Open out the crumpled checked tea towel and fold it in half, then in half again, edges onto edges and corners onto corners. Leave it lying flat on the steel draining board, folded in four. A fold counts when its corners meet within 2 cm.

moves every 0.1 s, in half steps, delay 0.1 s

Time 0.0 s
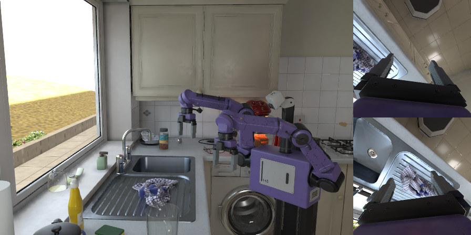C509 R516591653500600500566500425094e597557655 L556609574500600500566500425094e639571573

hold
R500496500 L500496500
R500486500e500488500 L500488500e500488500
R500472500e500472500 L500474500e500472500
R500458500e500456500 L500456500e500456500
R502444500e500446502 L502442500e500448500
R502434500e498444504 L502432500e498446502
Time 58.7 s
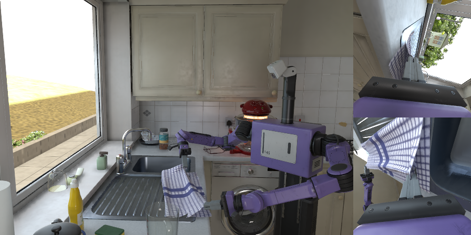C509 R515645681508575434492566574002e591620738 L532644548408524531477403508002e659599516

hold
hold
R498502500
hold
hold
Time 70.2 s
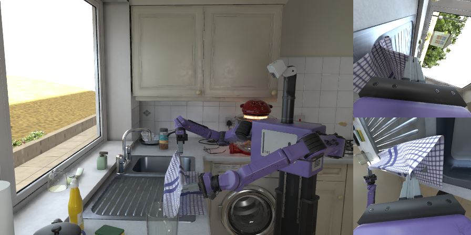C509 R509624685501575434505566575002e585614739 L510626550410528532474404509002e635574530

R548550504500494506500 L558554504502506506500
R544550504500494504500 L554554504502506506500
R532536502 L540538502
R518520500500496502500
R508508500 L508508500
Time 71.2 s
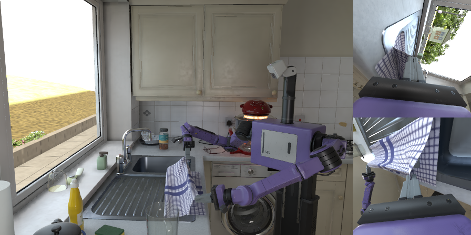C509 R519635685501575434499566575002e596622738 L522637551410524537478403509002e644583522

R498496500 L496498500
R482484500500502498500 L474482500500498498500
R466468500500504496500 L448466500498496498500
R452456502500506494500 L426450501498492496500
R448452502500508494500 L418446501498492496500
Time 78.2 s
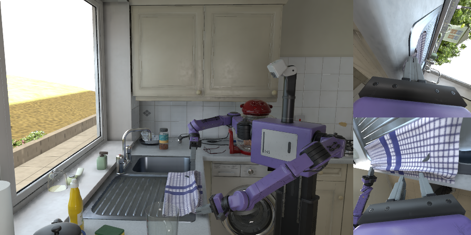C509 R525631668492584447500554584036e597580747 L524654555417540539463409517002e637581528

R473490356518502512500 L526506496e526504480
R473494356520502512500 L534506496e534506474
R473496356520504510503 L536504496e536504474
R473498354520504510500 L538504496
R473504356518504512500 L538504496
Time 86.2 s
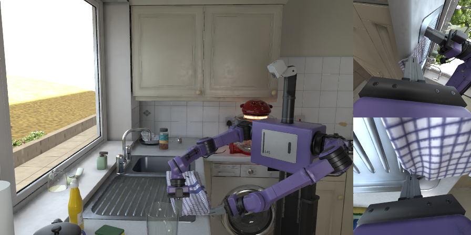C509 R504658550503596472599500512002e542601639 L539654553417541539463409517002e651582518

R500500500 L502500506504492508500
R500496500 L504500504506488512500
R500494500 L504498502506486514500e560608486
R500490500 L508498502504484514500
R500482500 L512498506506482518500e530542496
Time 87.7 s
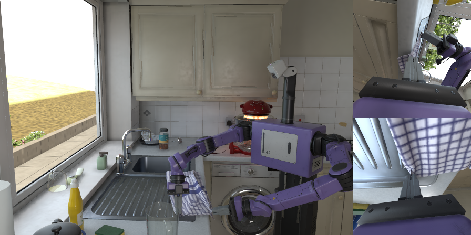C509 R504654550503596472599500512002e541600639 L542654555406524526477403506002e660598515

R488490498 L504492500
R486496498 L504500500500500500514
R490504498 L502504500500500500505
R494506498 L502506500500500500496
R496506500 L500500500
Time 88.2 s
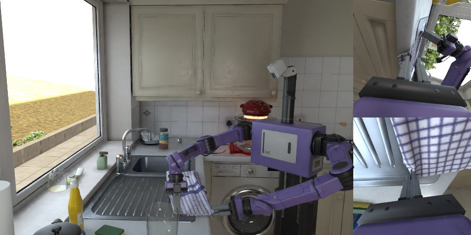C509 R502653550503596473599500512002e542598637 L542653556406524526477403506007e661597514

L500496500500500500505
L502494496
L504494488500500500503
L510498476500498502500
L516502466500494506511
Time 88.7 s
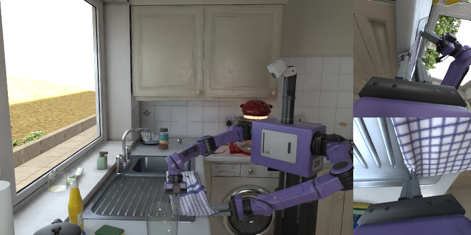C509 R501654550503596472599500512002e542598637 L543653555406524526477403506020e661597514

L524512464502488512500
L530520470504482518526e530542500
L532528490504478520500e526550504
L532536510504476522507
L524534532502476518500
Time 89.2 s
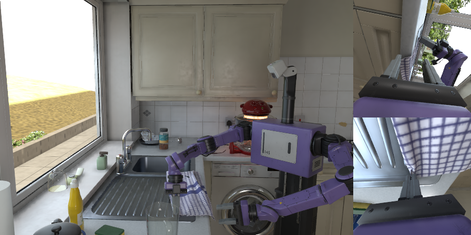C509 R501654549503596473599500512002e542598637 L547655549403516518484401503057e667602514

L516528544502480514500
R500500500 L508518538500486508500
L504510524
hold
hold
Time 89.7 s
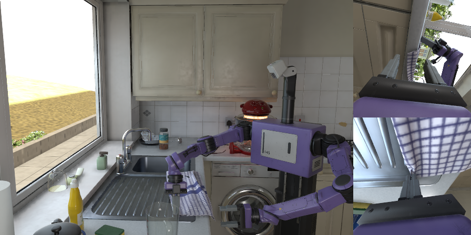C509 R501654550503596472599500512002e542598637 L550660555400507506493400501064e666610516

L500500500
hold
hold
R494500498494500500500
R486500498486500500500
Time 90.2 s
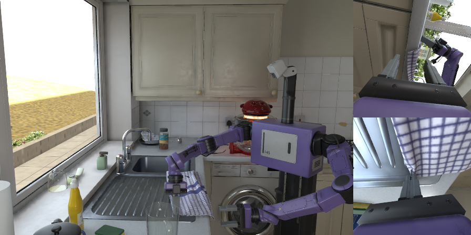C509 R501654549503596472599500512002e542598637 L550660556400507506493400501064e665611517

R480500498480502500500
R480500498480502502500
R484500500484500502500
hold
R496498500496500500500
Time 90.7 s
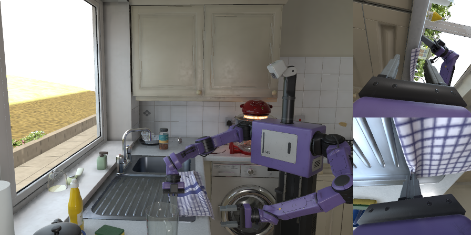C509 R498654549502593463599502511002e540600642 L550660556400507506493400501064e665611516

hold
hold
L484494490500496500492
L468488482500492500491
L454486482
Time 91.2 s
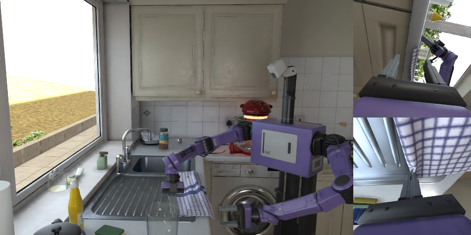C509 R498654549502592461599502511002e540601643 L550660555400507505493400501058e665611517

L452488490
L456492494
L462492498500500500489e476502510
L472494498
L482494500500500500486
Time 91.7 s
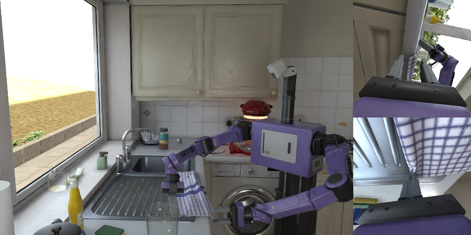C509 R498654549502592461599502511002e540601643 L541658553400507502493400500044e659610518

L492496500
L498494500500500500486
L502492500
L506492500500500500492
L506492500
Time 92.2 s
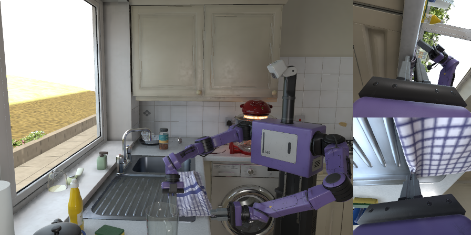C509 R498654549502592461599502511002e540601643 L539657553400507503493400500016e658610519

L506492500500500500495
L506494500
hold
L504498502
hold
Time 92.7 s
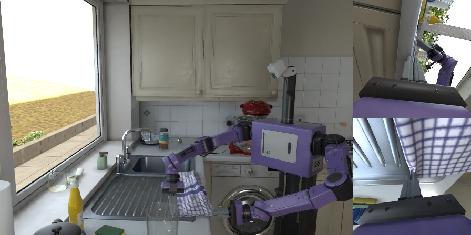C509 R498654549502592461599502511002e540601643 L540656553400507503493400500006e659609518

hold
hold
L500500498
hold
hold
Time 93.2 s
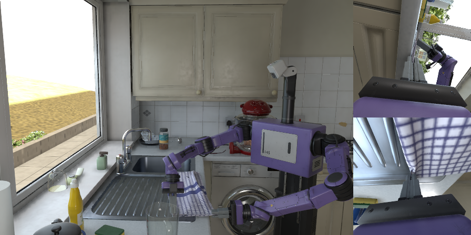C509 R498654549502592461599502511002e540601643 L540656553400507503493400500006e659609518

hold
R502474500 L502478500
R502446502 L500456500
R498420504494504502500e484480526 L496432502e508462486
R494404508488510502500e478480540 L492416502500500498500e506452486
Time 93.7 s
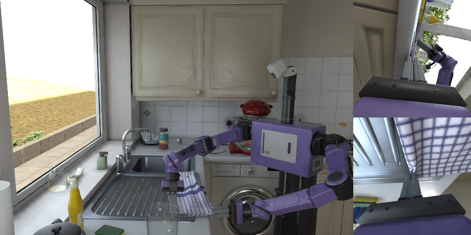C509 R498651549502592461599502511002e539599643 L540653553400507503493400500006e659607517

R488392510476518502500e472484560 L484398502e500436484
R480384512470526502500e471482572 L476386502500502496500e486402490
R476378514464530502500e473482578 L472378504e472370498
R476376514462530502500e477482574 L470376504500502496500e466350508
R472372516462530504500e483482568 L468372502500502496500
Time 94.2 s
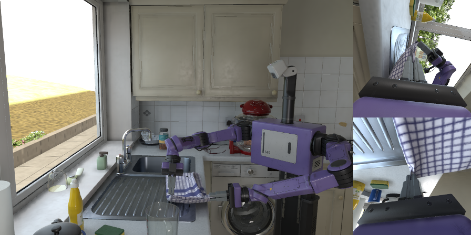C509 R495630551494585448600505498002e534595654 L537633553400508503492400500005e658592515

R470366516462530506500 L466368500
R466362516462528510500 L464364500500502498500e486376532
R464360516464528510500 L460362502500502500500e488386536
R460360518464528512500 L458360502e490398540
R460356518464530512500 L458360504500502502500
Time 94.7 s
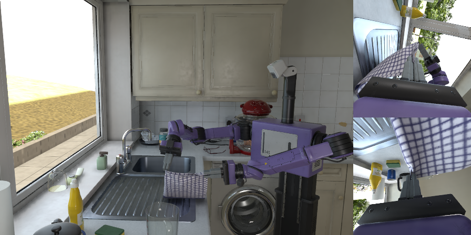C509 R489603554478569431597507476002e531591666 L530607554401510505490400500005e654567520

R460358518464530512500e496474522 L458360504500504502500
R460356516464530512500e498470514 L458358502e498452526
R460356516464528512500e500470508 L458358504e494426550
R460358518466528512500e500468502 L458358502500502502500e492422560
R458358520468526512500e502466494 L458358506500504502500e489420568
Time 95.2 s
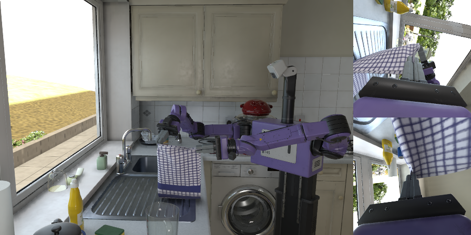C509 R481575557458548423589506455002e531585670 L521580554401509506491400500005e653552527

R458360522472524514500e504464486 L456360506e485434568
R456360520474522514500e506460482 L456360508500504502500
R456362520476522516500e506456474 L454362508
R456360520478520516500e510452470 L454362506500504502500
R456360520478520516500e514452468 L452362508
